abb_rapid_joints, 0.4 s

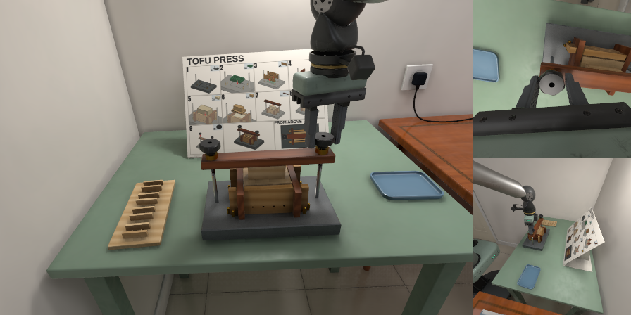R joints -1 12 34 105 -8 65 -155, 424 228 929, 0 0 -100, -21 98 0, 40. Torso joints 355. Base. Camera -19 381 1156, 87 2 -50, -1 -100 -6
MoveAbsJ [-0.9,12.3,34.3,104.9,-7.6,65.3,-154.6], vmax, fine, tool0;
g_MoveTo 39.9;
Set_torso [355.4];
Set_base [0.0,0.0,0.0];

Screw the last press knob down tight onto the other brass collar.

MoveAbsJ [-1.2,12.2,34.0,105.0,-7.5,65.4,-152.4], vmax, fine, tool0;
g_MoveTo 30.2;
